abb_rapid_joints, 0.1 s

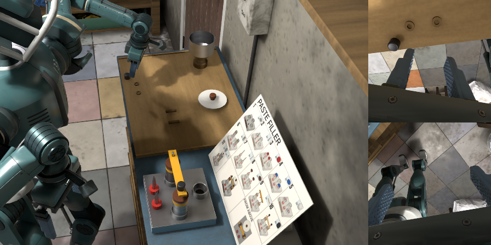R joints 118 70 -84 125 -62 110 -119, 310 -279 389, 0 0 -100, 0 -100 0, 110. L joints 94 125 -112 119 80 -85 3, 137 522 116, -19 -4 -98, 12 -99 2, 44. Torso joints 487. Base. Camera 695 -754 1227, -19 68 -71, 95 30 3
T_ROB_R: MoveAbsJ [118.3,70.0,-83.6,125.0,-61.8,110.4,-119.2], vmax, fine, tool0;
T_ROB_R: g_MoveTo 110.0;
T_ROB_L: MoveAbsJ [93.6,124.6,-112.3,119.5,80.0,-85.2,3.2], vmax, fine, tool0;
T_ROB_L: g_MoveTo 43.8;
Set_torso [487.3];
Set_base [0.0,0.0,0.0];

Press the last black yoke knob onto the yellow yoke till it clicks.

T_ROB_L: MoveAbsJ [91.7,126.7,-112.6,111.7,80.1,-82.6,-5.2], vmax, fine, tool0;
